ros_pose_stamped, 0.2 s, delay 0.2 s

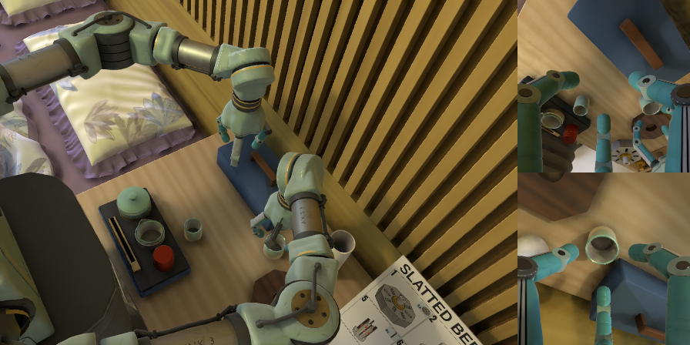R 568 -113 859, -1 0 -100, 0 100 0, 63, tips 0 -40 147, 34 20 146, -34 19 146. L 579 81 949, -1 0 -100, 96 -26 -1, 62, tips 0 40 146, 34 -19 147, -34 -19 146. Camera 182 -389 1741, 41 40 -82, 81 -57 13
right_pose: {position: {x: 0.5683, y: -0.1135, z: 0.8587}, orientation: {x: -0.002, y: -1.000, z: -0.001, w: 0.004}}
right_gripper: {position: 0.0630}
right_thumb: {thumb_x: 0.0000, thumb_y: -0.0398, thumb_z: 0.1469}
right_index: {index_x: 0.0340, index_y: 0.0197, index_z: 0.1465}
right_middle: {middle_x: -0.0343, middle_y: 0.0195, middle_z: 0.1465}
left_pose: {position: {x: 0.5790, y: 0.0812, z: 0.9493}, orientation: {x: -0.795, y: -0.607, z: 0.002, w: 0.002}}
left_gripper: {position: 0.0624}
left_thumb: {thumb_x: 0.0000, thumb_y: 0.0396, thumb_z: 0.1464}
left_index: {index_x: 0.0337, index_y: -0.0194, index_z: 0.1467}
left_middle: {middle_x: -0.0338, middle_y: -0.0195, middle_z: 0.1463}

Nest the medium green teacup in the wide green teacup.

right_pose: {position: {x: 0.5687, y: -0.1125, z: 0.8307}, orientation: {x: -0.001, y: -1.000, z: -0.001, w: 0.003}}
right_gripper: {position: 0.0633}
right_index: {index_x: 0.0339, index_y: 0.0195, index_z: 0.1464}
right_middle: {middle_x: -0.0335, middle_y: 0.0190, middle_z: 0.1464}
left_pose: {position: {x: 0.6193, y: 0.0730, z: 0.9495}, orientation: {x: -0.739, y: -0.674, z: 0.002, w: 0.002}}
left_gripper: {position: 0.0627}
left_index: {index_x: 0.0339, index_y: -0.0196, index_z: 0.1467}
left_middle: {middle_x: -0.0335, middle_y: -0.0196, middle_z: 0.1463}
